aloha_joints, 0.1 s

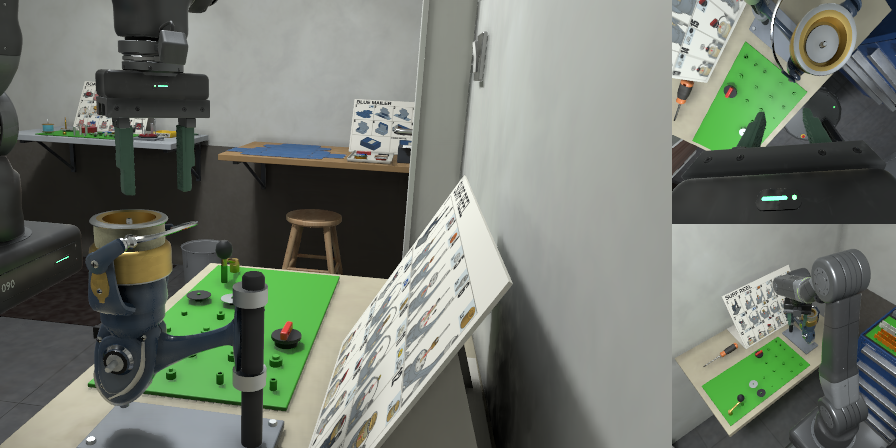R joints 15 25 94 0 60 32, 457 -172 252, 0 0 -100, -73 -69 0, 53. Torso joints 471. Base. Camera 747 -768 373, -13 96 -25, 99 15 5
[0.255, 0.437, 1.648, -0.005, 1.052, 0.559, 0.48, 0.471, 0.000, 0.000, 0.000]

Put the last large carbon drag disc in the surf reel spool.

[0.140, 0.434, 1.768, -0.005, 0.938, 0.649, 0.48, 0.471, 0.000, 0.000, 0.000]
